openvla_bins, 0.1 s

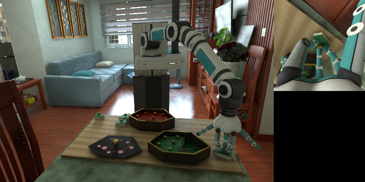R 359 231 745, 5 95 30, -50 29 -82, 15, tips 0 -15 147, 112 -37 130, 10 13 147, -9 12 147, -112 -36 130. Base. Camera 514, -5 -95 -31

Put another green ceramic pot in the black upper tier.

128 128 128 128 128 128 0 128 130 128 128 128 128 127 127 128 128 129 127 128 128 128 128 128 128
